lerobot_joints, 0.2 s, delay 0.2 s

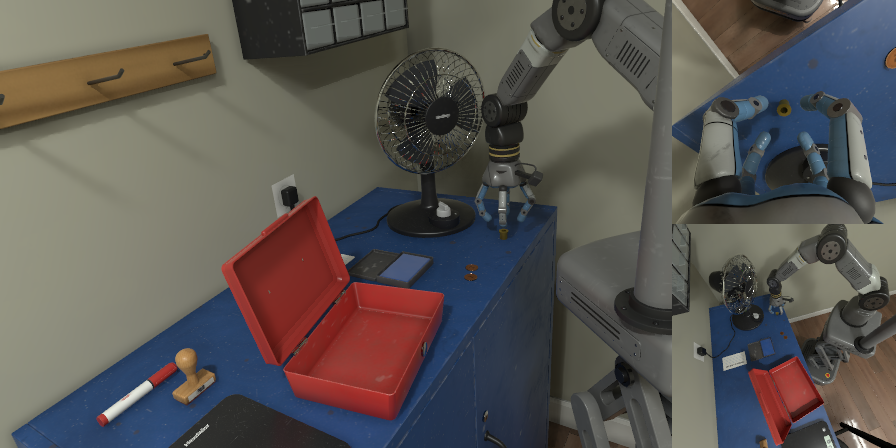R joints -12 48 90 0 42 -48, 443 90 52, -1 0 -100, 50 86 0, 51, tips 0 -32 123, 32 0 123, 0 32 123, -32 0 123. Torso joints 330. Camera -507 555 523, 91 -10 -40, -17 -98 -13
{"j1.pos": -11.7, "j2.pos": 47.9, "j3.pos": 89.9, "j4.pos": 0.4, "j5.pos": 42.4, "j6.pos": -48.4, "grip.pos": 40, "thumb_x.pos": 0.0, "thumb_y.pos": -31.8, "thumb_z.pos": 123.0, "index_x.pos": 32.3, "index_y.pos": 0.0, "index_z.pos": 123.0, "middle_x.pos": 0.0, "middle_y.pos": 32.3, "middle_z.pos": 123.0, "ring_x.pos": -32.3, "ring_y.pos": 0.0, "ring_z.pos": 123.0, "t1.pos": 330.0}

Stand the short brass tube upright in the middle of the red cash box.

{"j1.pos": -11.7, "j2.pos": 52.8, "j3.pos": 88.5, "j4.pos": 0.5, "j5.pos": 38.9, "j6.pos": -48.4, "grip.pos": 31, "thumb_x.pos": 0.0, "thumb_y.pos": -26.4, "thumb_z.pos": 122.5, "index_x.pos": 25.7, "index_y.pos": 0.0, "index_z.pos": 122.5, "middle_x.pos": 0.0, "middle_y.pos": 25.7, "middle_z.pos": 122.5, "ring_x.pos": -25.7, "ring_y.pos": 0.0, "ring_z.pos": 122.5, "t1.pos": 330.0}
